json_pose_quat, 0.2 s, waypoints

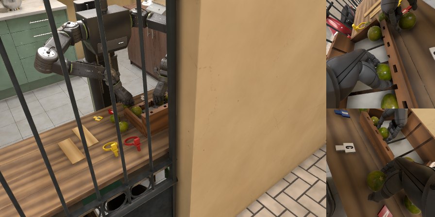R 417 -104 32, -21 2 -98, 86 49 -18, 46, tips 13 -1 105, 12 79 105, 5 36 62, -8 33 54, -18 33 50. L 526 40 45, -5 13 -99, -33 93 14, 29, tips 12 -10 105, 13 -67 106, 5 -37 62, -8 -33 55, -18 -32 49. Base. Camera 1519 -639 841, -67 47 -57, 59 80 -3
{"right": {"position": [0.417, -0.104, 0.032], "rotation": [0.095, -0.505, -0.857, 0.047], "gripper": 0.046, "thumb": [0.013, -0.001, 0.105], "index": [0.012, 0.079, 0.105], "middle": [0.005, 0.036, 0.062], "ring": [-0.008, 0.033, 0.054], "little": [-0.018, 0.033, 0.050]}, "left": {"position": [0.526, 0.040, 0.045], "rotation": [0.013, 0.170, -0.983, -0.069], "gripper": 0.029, "thumb": [0.012, -0.010, 0.105], "index": [0.013, -0.067, 0.106], "middle": [0.005, -0.037, 0.062], "ring": [-0.008, -0.033, 0.055], "little": [-0.018, -0.032, 0.049]}, "base": [0.000, 0.000, 0.000]}

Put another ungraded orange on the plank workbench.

{"right": {"position": [0.419, -0.104, 0.053], "rotation": [0.095, -0.505, -0.856, 0.050], "middle": [0.005, 0.037, 0.062], "ring": [-0.008, 0.033, 0.055], "little": [-0.017, 0.033, 0.050]}, "left": {"gripper": 0.013, "thumb": [0.012, -0.014, 0.104], "index": [0.013, -0.061, 0.105], "middle": [0.005, -0.037, 0.061]}}
